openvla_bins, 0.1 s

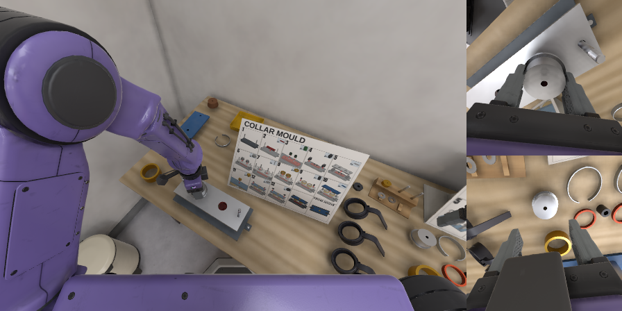R 671 218 538, -1 58 82, 86 42 -29, 72. L -128 118 652, 0 57 82, -22 -80 56, 55. Base. Head 0 55. Camera 1519, 0 -57 -82

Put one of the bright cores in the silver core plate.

128 133 136 128 128 128 196 128 128 128 128 128 128 121 128 128 128 128 128
